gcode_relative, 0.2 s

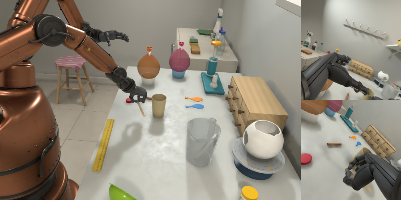R 513 249 63, -6 18 -98, 95 32 0, 1, tips 15 27 91, 17 44 92, 6 37 54, -8 34 49. L 386 433 294, 64 -74 -19, -77 -60 -23, 81, tips 13 10 103, 18 -89 104, 3 -89 105, -11 -90 102. Camera 625 -701 670, -5 85 -53, 100 8 3

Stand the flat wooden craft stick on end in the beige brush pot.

T1 G91 G1 X6.3 Y-0.2 Z28.5 A7.3 B2.3 C-2.2 S0.0
T1 M100 (index) -0.2 -1.1 -1.2
